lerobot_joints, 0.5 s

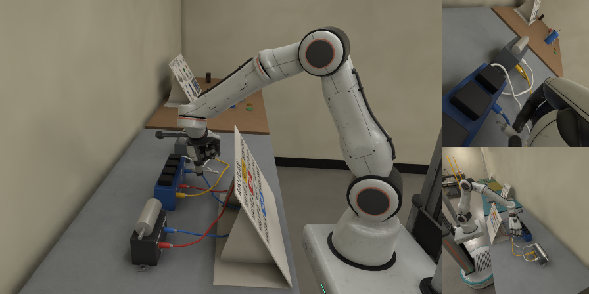R joints 29 22 106 -66 62 78, 486 -389 923, -14 0 -99, -9 -100 2, 0, tips 24 52 154, 26 79 156, 9 64 89, -14 61 79, -31 59 73. Torso joints 501. Base. Camera 479 699 1509, -5 -91 -41, -100 4 3
{"j1.pos": 29.3, "j2.pos": 22.0, "j3.pos": 105.9, "j4.pos": -65.9, "j5.pos": 62.1, "j6.pos": 77.8, "grip.pos": 0, "thumb_x.pos": 23.7, "thumb_y.pos": 51.9, "thumb_z.pos": 153.8, "index_x.pos": 26.0, "index_y.pos": 78.8, "index_z.pos": 155.9, "middle_x.pos": 8.9, "middle_y.pos": 63.7, "middle_z.pos": 89.0, "ring_x.pos": -14.2, "ring_y.pos": 60.9, "ring_z.pos": 79.4, "little_x.pos": -31.1, "little_y.pos": 59.3, "little_z.pos": 72.6, "t1.pos": 500.6, "forward.pos": 0.0, "left.pos": 0.0, "turn_left.pos": 0.0}

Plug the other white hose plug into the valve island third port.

{"j1.pos": 28.2, "j2.pos": 24.6, "j3.pos": 106.2, "j4.pos": -65.8, "j5.pos": 61.5, "j6.pos": 80.8, "grip.pos": 0, "thumb_x.pos": 28.2, "thumb_y.pos": 75.3, "thumb_z.pos": 140.9, "index_x.pos": 31.3, "index_y.pos": 56.9, "index_z.pos": 142.1, "middle_x.pos": 8.9, "middle_y.pos": 63.7, "middle_z.pos": 88.9, "ring_x.pos": -14.4, "ring_y.pos": 61.3, "ring_z.pos": 78.8, "little_x.pos": -30.3, "little_y.pos": 58.7, "little_z.pos": 73.6, "t1.pos": 500.6, "forward.pos": 0.1, "left.pos": 0.0, "turn_left.pos": 0.0}
